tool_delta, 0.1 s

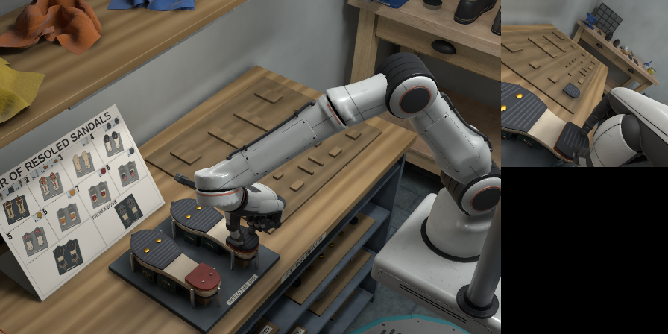R 12 1191 1133, -1 100 0, 61 1 79, 8, tips 21 44 176, 22 86 177, 9 61 105, -14 57 94, -30 55 85. Base. Camera 2130, 1 66 76, 100 -2 0

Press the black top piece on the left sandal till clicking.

R498500521500499500507t500496501i499507501m500500501r500500500l500500500 B500500500
